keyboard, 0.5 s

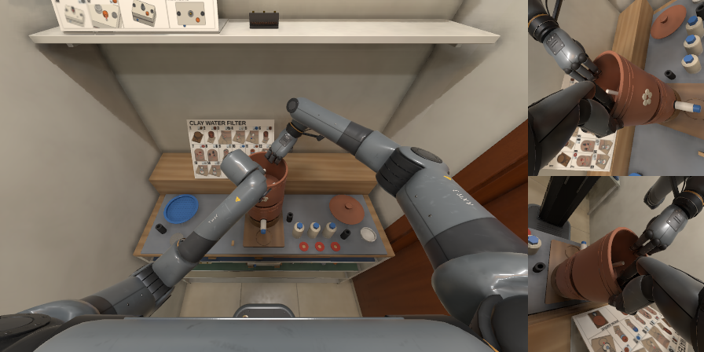R 58 522 525, -17 93 32, -68 12 -73, 1, tips 17 38 123, 24 56 124, 6 56 124, -14 62 120. L -55 523 393, -35 93 11, -61 -13 -78, 1, tips 17 -40 123, 24 -57 125, 6 -57 124, -14 -42 56. Base. Head 0 50. Camera 878, 0 77 64, 100 0 0

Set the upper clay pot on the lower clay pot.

R> f2 x1 middle 0 -1 -1 L> d2 f2 x1
